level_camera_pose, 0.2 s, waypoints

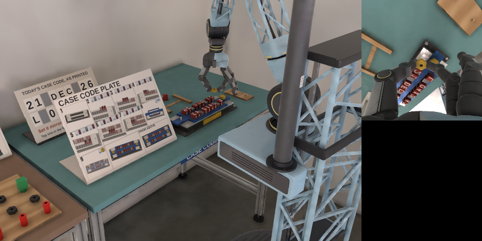R 153 737 1673, 0 100 0, 98 0 -18, 23, tips 0 -26 175, 30 95 176, 0 21 176, -30 95 176. Base. Camera 830, 0 48 88, 100 0 0
R538684668500600500598500482023t500500500i500500500m500500500r500500500 B500500500

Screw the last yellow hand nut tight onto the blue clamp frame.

R530683657500600500599500484008t500514495m500480492r500499500
